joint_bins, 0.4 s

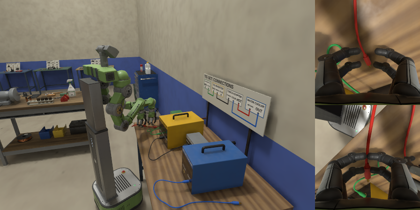R joints -23 -44 51 110 110 160 106, 292 -110 80, 0 0 -100, 89 45 0, 0, tips 19 -8 130, 18 6 130, -18 12 129, -18 -14 129. L joints -36 -5 60 44 43 -123 -71, 449 -66 37, 0 0 -100, 86 51 0, 28, tips 18 22 131, 18 -22 130, -18 -22 131, -18 22 131. Torso joints 743. Base. Camera -517 -1442 877, 57 75 -35, 79 -61 -2

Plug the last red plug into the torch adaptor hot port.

128 128 128 128 128 128 128 0 128 128 128 128 128 128 128 128 128 128 128 128 123 133 125 115 119 144 190 54 128 127 128 128 130 127 128 130 128 128 126 128 128 128 128 128
